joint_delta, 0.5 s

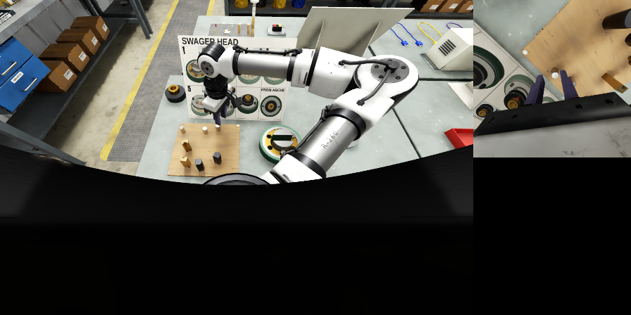R joints 53 104 -92 122 101 -81 6, 646 61 80, 0 0 -100, -88 48 0, 32. Torso joints 594. Base. Head 0 63. Camera 233 0 557, 45 0 -89, 0 -100 0

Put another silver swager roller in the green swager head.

R465482462492465522558500 T504 B500500500
